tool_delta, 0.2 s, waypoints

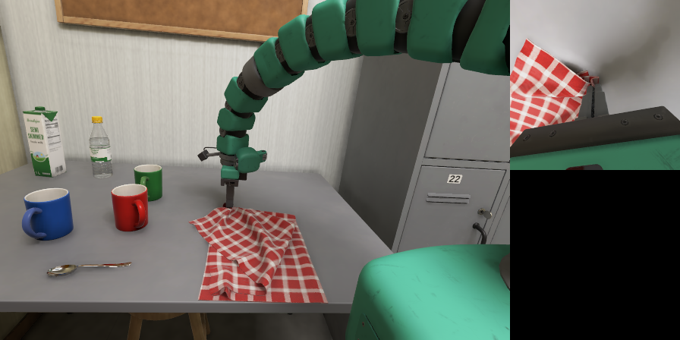R -49 335 709, 0 100 1, -1 -1 100, 2. Camera 362, 2 31 95, 100 -8 0

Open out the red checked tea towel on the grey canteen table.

R501500500500500500524
